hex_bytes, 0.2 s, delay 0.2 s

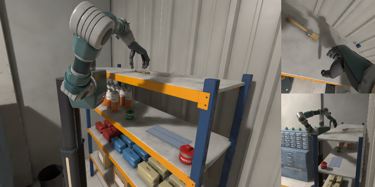R -14 33 799, 2 100 1, 88 -2 48, 58, tips 15 10 124, 21 83 126, 4 83 125, -13 84 122, -28 86 109. Camera 1490, 1 24 97, 100 -3 0

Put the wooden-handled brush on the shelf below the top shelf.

A039378188098007F5663800800800800800800800800800800800800800800800
